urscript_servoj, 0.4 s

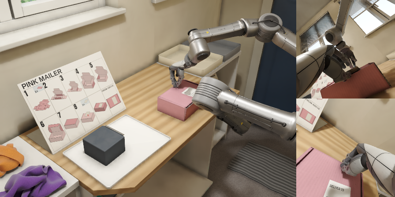R joints 111 36 -103 65 -91 62 -114, 762 -36 891, -1 1 -100, 98 -17 -2, 0, tips 18 46 133, 26 54 135, 6 53 134, -11 47 60. L joints 99 29 -119 123 -9 -113 137, 615 -35 899, 89 -11 -44, -44 -2 -90, 19, tips 15 -31 134, 26 -65 135, 7 -66 135, -11 -44 71. Torso joints 507. Base. Camera 169 1100 1591, 48 -71 -52, -83 -56 0
servoj([1.9316, 0.6213, -1.7922, 1.1397, -1.5803, 1.0792, -1.9972]) # right
rq_move(255) # right
set_thumb([0.018, 0.046, 0.133]) # right
set_index([0.026, 0.054, 0.135]) # right
set_middle([0.006, 0.053, 0.134]) # right
set_ring([-0.011, 0.047, 0.060]) # right
servoj([1.7351, 0.5072, -2.0840, 2.1489, -0.1585, -1.9741, 2.3902]) # left
rq_move(209) # left
set_thumb([0.015, -0.031, 0.134]) # left
set_index([0.026, -0.065, 0.135]) # left
set_middle([0.007, -0.066, 0.135]) # left
set_ring([-0.011, -0.044, 0.071]) # left
set_torso([0.507])
set_base([0.000, 0.000, 0.0000])

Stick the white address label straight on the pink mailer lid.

servoj([1.9301, 0.6199, -1.7922, 1.1343, -1.5777, 1.0819, -2.0035]) # right
set_thumb([0.018, 0.058, 0.129]) # right
set_index([0.024, 0.047, 0.133]) # right
set_middle([0.006, 0.050, 0.132]) # right
set_ring([-0.011, 0.046, 0.060]) # right
servoj([1.6172, 0.4761, -2.0524, 2.0810, -0.2496, -1.9781, 2.3308]) # left
rq_move(210) # left
set_thumb([0.015, -0.032, 0.134]) # left
set_index([0.026, -0.066, 0.136]) # left
set_middle([0.007, -0.066, 0.136]) # left
set_ring([-0.011, -0.044, 0.070]) # left
set_torso([0.504])
set_base([0.000, 0.000, -0.0004])
